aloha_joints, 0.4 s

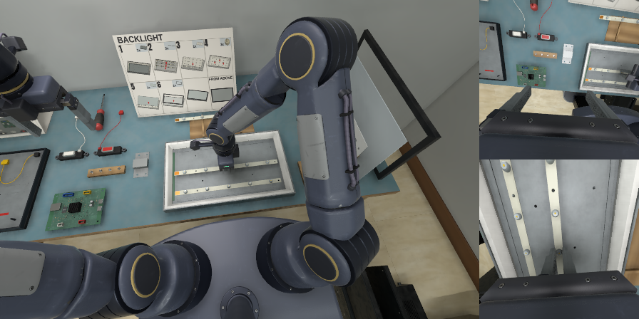R joints -25 53 2 109 -37 33 -29, 389 -14 35, 0 0 -100, 100 -1 0, 12. L joints 2 3 -5 94 -20 81 -4, 388 340 334, 0 0 -100, 0 -100 0, 110. Torso joints 541. Base. Head -8 62. Camera 36 -8 736, 47 -7 -88, -15 -99 0
[0.032, 0.057, -0.088, 1.645, -0.347, 1.407, -0.068, 1.00, -0.437, 0.931, 0.033, 1.901, -0.654, 0.572, -0.500, 0.11, 0.541, 0.000, 0.000, 0.000, -0.148, 1.079]

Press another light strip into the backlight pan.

[0.032, 0.057, -0.088, 1.645, -0.347, 1.407, -0.068, 1.00, -0.439, 0.948, 0.023, 1.901, -0.662, 0.553, -0.492, 0.10, 0.541, 0.000, 0.000, 0.000, -0.147, 1.078]
